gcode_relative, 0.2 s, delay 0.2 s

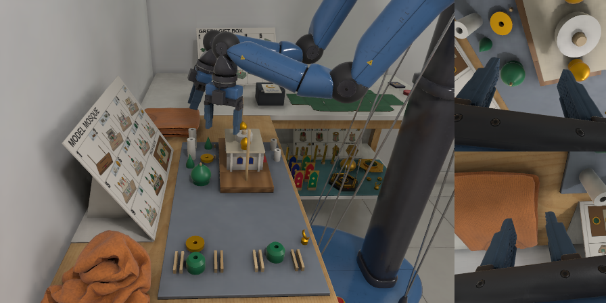R 624 -196 128, 34 6 -94, -17 98 0, 40. L 527 45 154, 3 8 -100, -90 43 1, 76. Base. Camera 556 904 574, -4 -86 -51, -100 4 2

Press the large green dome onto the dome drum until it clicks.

T2 G91 G1 X18.7 Y20.3 Z-18.3 A1.3 B-0.7 C-7.6 S76.4
